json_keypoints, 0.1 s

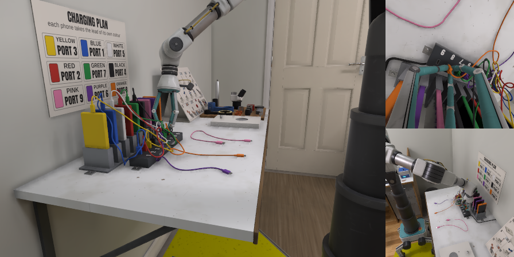R 582 -261 48, 0 23 -97, 1 97 23, 1, tips 0 -10 196, 3 4 198, -3 4 198. Base. Camera 214 562 286, 30 -92 -25, -95 -30 -2
{"arm": {"points": [581.6, -288.1, 164.7, 581.5, -270.8, 45.5, 581.6, -250.7, 50.2], "thumb": [0.0, -9.9, 196.1], "index": [3.3, 4.0, 198.5], "middle": [-2.7, 4.3, 198.0]}, "base": [0.0, 0.0, 0.000]}

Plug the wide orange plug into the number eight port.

{"arm": {"points": [580.1, -288.4, 159.2, 579.1, -303.0, 32.4, 579.5, -218.7, 52.3], "thumb": [0.0, 24.0, 179.5], "index": [-41.7, -24.3, 166.3], "middle": [40.9, -23.3, 167.0]}}
